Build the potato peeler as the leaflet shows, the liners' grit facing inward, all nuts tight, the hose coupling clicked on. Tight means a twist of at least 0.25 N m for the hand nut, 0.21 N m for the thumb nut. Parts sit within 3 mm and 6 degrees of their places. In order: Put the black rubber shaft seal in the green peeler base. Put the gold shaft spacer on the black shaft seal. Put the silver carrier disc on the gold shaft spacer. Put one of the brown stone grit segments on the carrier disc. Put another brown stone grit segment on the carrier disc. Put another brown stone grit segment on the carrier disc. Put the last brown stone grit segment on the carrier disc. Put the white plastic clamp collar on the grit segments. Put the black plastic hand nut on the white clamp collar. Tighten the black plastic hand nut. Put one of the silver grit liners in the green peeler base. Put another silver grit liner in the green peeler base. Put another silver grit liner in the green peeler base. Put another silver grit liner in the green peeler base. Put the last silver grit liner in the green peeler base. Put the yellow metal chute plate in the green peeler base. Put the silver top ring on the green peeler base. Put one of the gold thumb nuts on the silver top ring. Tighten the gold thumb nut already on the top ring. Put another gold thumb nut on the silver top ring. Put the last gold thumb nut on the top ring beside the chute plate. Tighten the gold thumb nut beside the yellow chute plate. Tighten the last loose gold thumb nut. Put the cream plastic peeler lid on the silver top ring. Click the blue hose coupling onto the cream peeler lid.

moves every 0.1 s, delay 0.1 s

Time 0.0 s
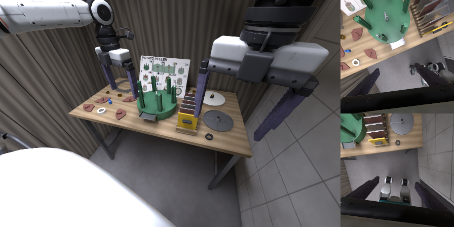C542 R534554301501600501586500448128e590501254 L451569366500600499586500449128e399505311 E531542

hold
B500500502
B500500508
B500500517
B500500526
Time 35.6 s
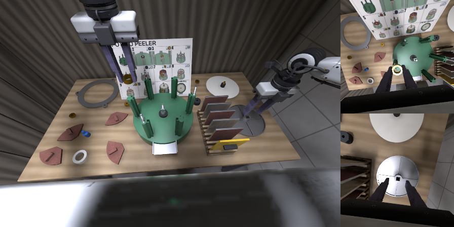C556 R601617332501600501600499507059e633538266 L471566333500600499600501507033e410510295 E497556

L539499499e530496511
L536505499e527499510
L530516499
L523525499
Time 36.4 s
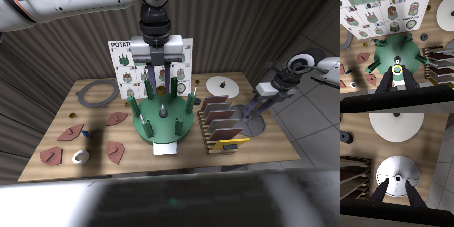C556 R601618332501600501600499507059e633538266 L493582332500600499600500507033e424517302 E497556

L499525499e498509501
L500520499
L500514500
L500510500
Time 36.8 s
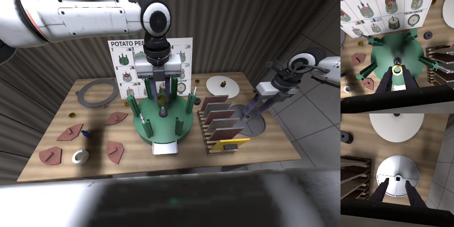C556 R601617332501600501600499507059e633538266 L493591331500600499600500507033e424520303 E497556

hold
hold
hold
hold
hold
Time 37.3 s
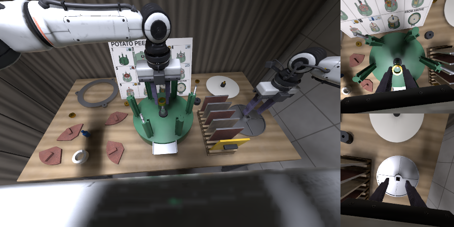C556 R601617332501600501600499507059e633538266 L493593331500600499600500507033e424521303 E497556

L500506500
L501513500
L501521500
L501525500
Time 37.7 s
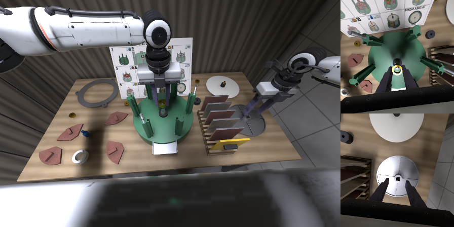C556 R601617332501600501600499507059e633538266 L493599332500600499600500507033e424524303 E497556

L501524500
L501520500
L500517500
L500515500e501505501
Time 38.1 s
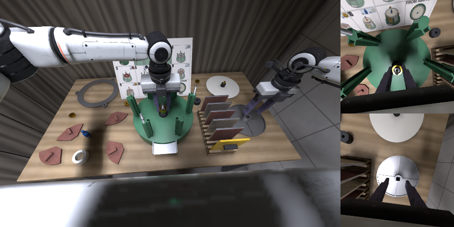C556 R601617332501600501600499507059e633538266 L493608332500600499600500507033e425529304 E497556

L500513500e502503501
L501509500
L501505500
hold
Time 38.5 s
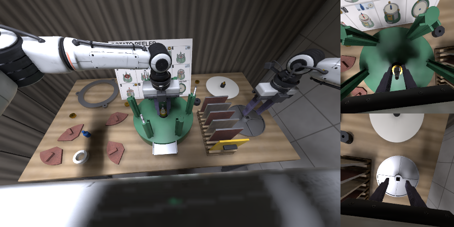C556 R601618332501600501600499507059e633538266 L493613332500600499600500507033e425531304 E497556

hold
L501500500500500500515
hold
hold
hold
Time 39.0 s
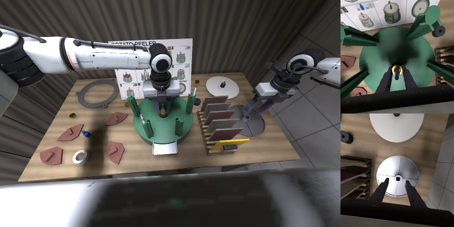C556 R601618332501600501600499507059e633538266 L493613332499600499600501507033e425531304 E497556

hold
hold
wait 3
L499495499
L499488499
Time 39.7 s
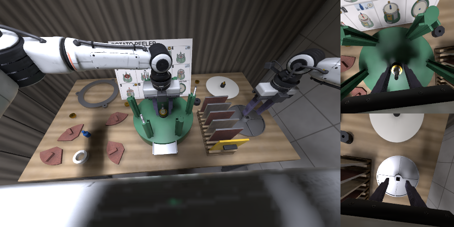C556 R601618332501600501600499507059e633538266 L493613332500600499600500507048e425531304 E497556

L500479500
L500472500
L500463500
L499457499
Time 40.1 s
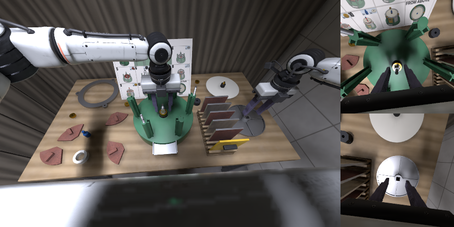C556 R601618332501600501600499507059e633538266 L493603331500600499600500507048e424525304 E497556

L499453499e499475495
L500453500e501474494
L501457500
L499462499499501500500
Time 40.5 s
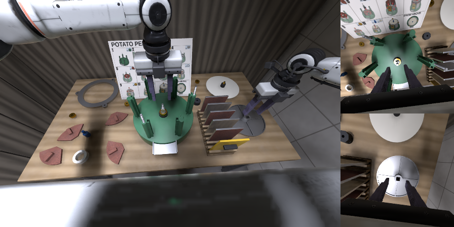C556 R601618332501600501600499507059e633538266 L493582331500600500600500507048e424514301 E497556

L493465495500503500500
L487468491500505500488
L480476486500508500500
L475485482500511500500
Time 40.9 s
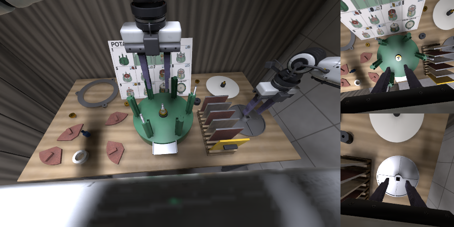C556 R601617332501600501600499507059e633538266 L489567328500600500600500501048e419509298 E497556

L470494478499513500500e469498487
L467501476499514501500e466501485
L464505474500515501500e463506483
L462507473499516500500e461510480
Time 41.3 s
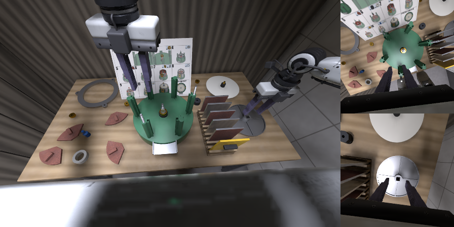C556 R601618332501600501600499507059e633538266 L476565319500600500598500481036e403510291 E497556

L461507472499517500500
L460507472499517501500
L460508471499517501500
L460511470499518500500
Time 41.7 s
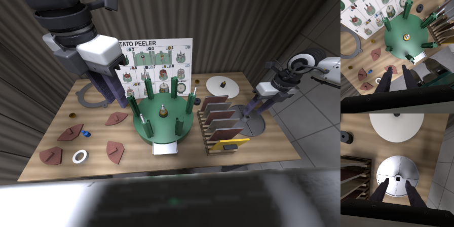C556 R601618332501600501600499507059e633538266 L459568306500600500590500457036e386516279 E497556

L462518472499518500500
L466525475499517501500
L473534480499515501500
L480541485499513501500
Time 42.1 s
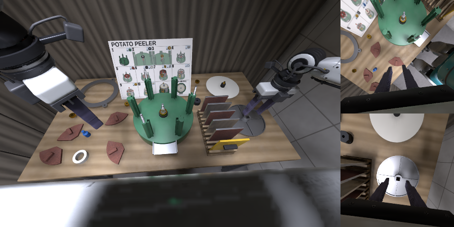C556 R601618332501600501600499507059e633538266 L443577295500600500576500435036e373525264 E497556

L488546492500510501500e490517483
L494549497500508500500e495515490
L498547499500507500500
L500544500500506500500
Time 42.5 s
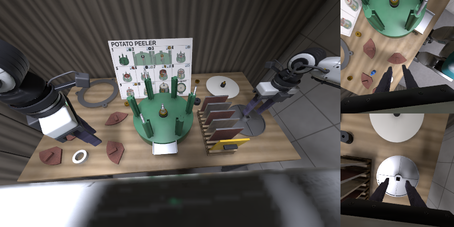C556 R601617332501600501600499507059e633538266 L439597291500600499565499424036e370532259 E497556

L501537501500504500500
L501531501501503500500
L500524500501503500500
L500519499500503500500
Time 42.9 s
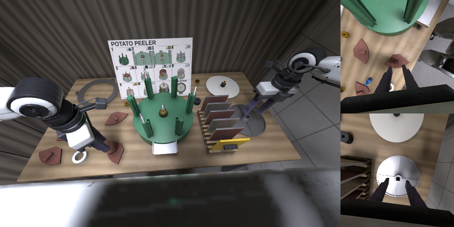C556 R601617332501600501600499507059e633538266 L439613291499600499560500420036e371538260 E497556

L500514500500502500500
L500509500
L500504500
L500501500
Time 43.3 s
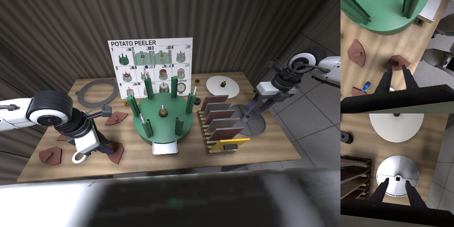C556 R601617332501600501600499507059e633538266 L439618291499600499558500418036e371540260 E497556

hold
hold
R500505500
R501511500
R501518500
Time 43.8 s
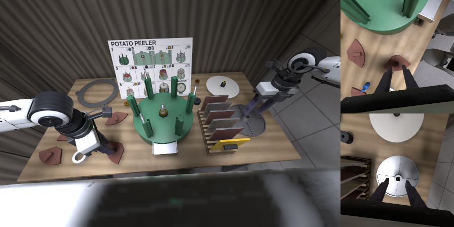C556 R601619332501600501600499507059e633538266 L439619291499600499558500418036e371540260 E497556

R501522500
R501521500
R502519500
R502514501
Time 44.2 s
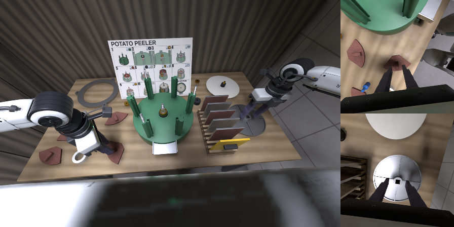C556 R601627332501600501600499507059e632540268 L439618291499600499558500418036e371540260 E497556

R501509500
hold
R500501500
hold
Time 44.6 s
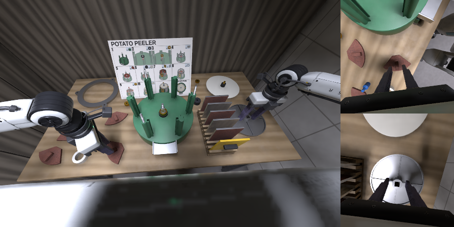C556 R602631332501600501600499507059e632541268 L439618291499600499558500418036e371540260 E497556

hold
R500500500500500500460
R500500500500500500460
R500500500500500500460
hold
R500500500500500500460
R500500500500500500490
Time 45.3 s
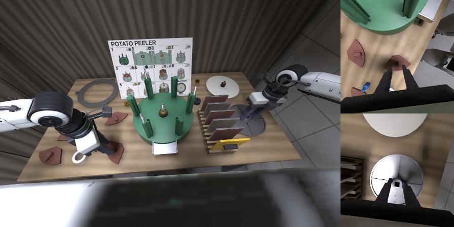C556 R602631332501600501600499507034e632541268 L439618291499600499558500418036e371540260 E497556

R500500500500500500490
R500500500500500500490
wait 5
R500494500
R500487500
R500477501
R500468501e502489497
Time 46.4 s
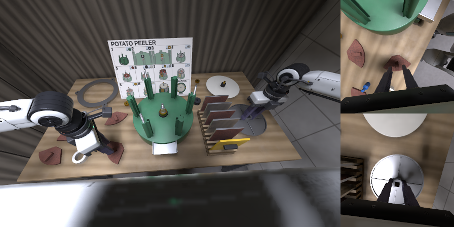C556 R602628332501600501600499507034e633540267 L439618291499600499558500418036e371540260 E497556

R500461501
R500457501
R499456500
R499454501
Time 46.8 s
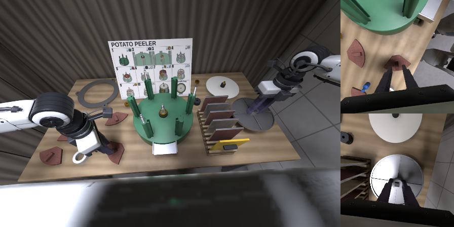C556 R602612332501600502600499507034e634536265 L439619291499600499558500418036e371540260 E497556

R499453501
R500453501
R499454501
R497453501
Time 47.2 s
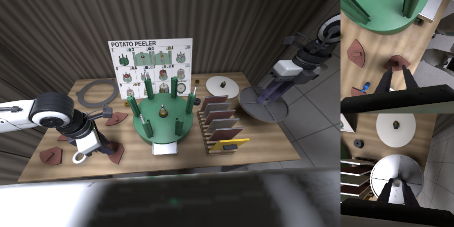C556 R602592332501600501600499507034e633532266 L439619291499600499558500418036e371540260 E497556

R493452500500500500500e495485508
R486453499
R478458499
R469465499
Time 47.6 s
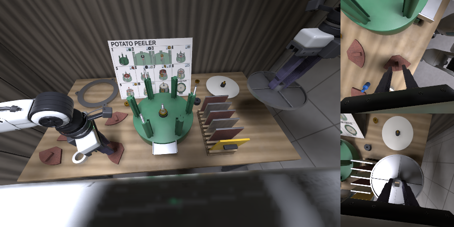C556 R597571332501600501600499507034e630526271 L439619291499600499558500418036e371540260 E497556

R462474499
R457482499e485484519
R455490500e484482518
R454495500e483486519
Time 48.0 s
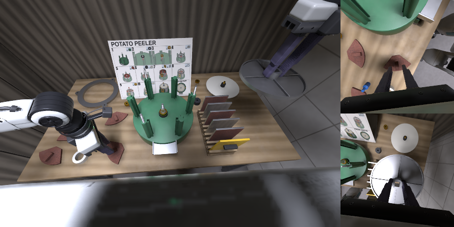C556 R580561332501600501600499507034e623519280 L439619291499600499558500418036e371540260 E497556

R453498500e481491520
R453499499e479492521
R453499499e477492521
R453499498e475492521
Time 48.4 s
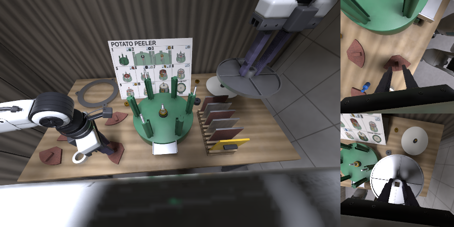C556 R560561332501600501600499507034e614515289 L439619291499600499558500418036e371540260 E497556

R453499499e473492520
R453498499e470492520
R453499499e469493518
R454500498e468493517
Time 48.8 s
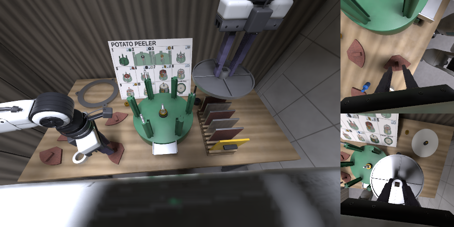C556 R536561331501600501600499507034e600512298 L439619291499600499558500418036e371540260 E497556

R455499498e467493515
R454498498e465494513
R455498498e463495512
R455498497e463494510
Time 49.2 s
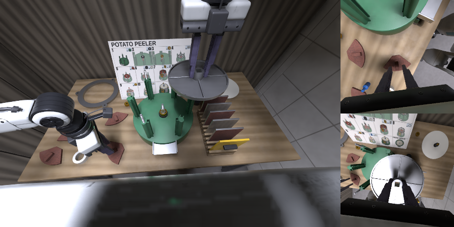C556 R516561330501600501600499507034e584509305 L439619291499600499558500418036e371540260 E497556

R458499497e465495507
R463502498e468498505
R467508499e472502505
R471515500e477506505
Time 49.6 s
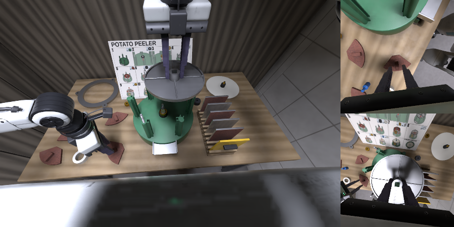C556 R501563330501600501600499507034e570509307 L439619291499600499558500418036e371540260 E497556

R480524500e485511505
R489530500e494514504
R496532500e500515504
R498530499e502514504
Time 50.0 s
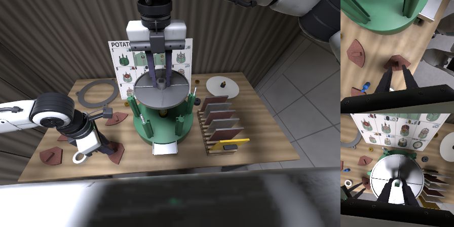C556 R493575330501600501600499507034e565514310 L439619291499600499558500418036e371540260 E497556

R499529499e502514503
R500529500e501514503
R501529501e501515503
R500528501e501514503
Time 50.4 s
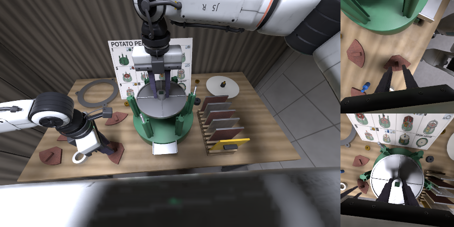C556 R493588330501600501600499507034e566521311 L439619291499600499558500418036e371540260 E497556

R500525501e501512502
R500519501e500509501
R500513500e499507501
R500507499e501504500
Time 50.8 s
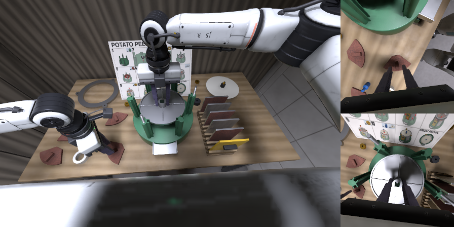C556 R493599330501600501600499507034e566526312 L439619291499600499558500418036e371540260 E497556

R500503499e501501500
hold
hold
hold
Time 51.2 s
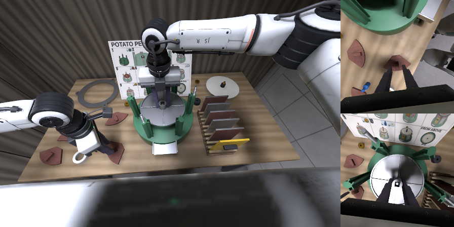C556 R493601330500600501600499507034e566527312 L439619291499600499558500418036e371540260 E497556

hold
R500502500
R500506500
R500508500
R500508500
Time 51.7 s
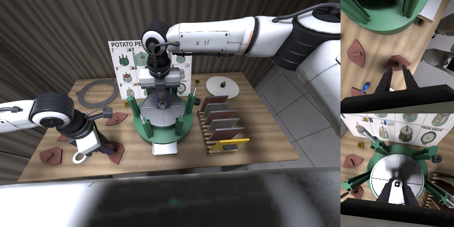C556 R493603330501600501600499507034e566528312 L439619291499600499558500418036e371540260 E497556

R500508500
R499508500
R499507500
R500505500
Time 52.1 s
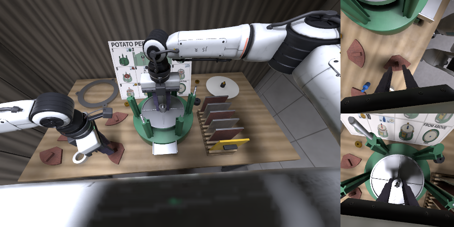C556 R493608330501600501600499507034e565530312 L439619291499600499558500418036e371540260 E497556

R500502500
hold
hold
R500501500500500500528
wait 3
